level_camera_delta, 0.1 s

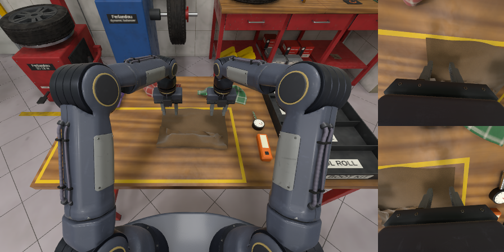R 125 572 517, 0 100 -1, 100 0 0, 42. L -82 572 520, 0 100 0, 100 0 1, 41. Base. Head 0 52. Camera 615, 0 79 61, 100 0 0

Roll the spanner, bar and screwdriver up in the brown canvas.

R512501525501500499494 L490502527500500500495 B500500500
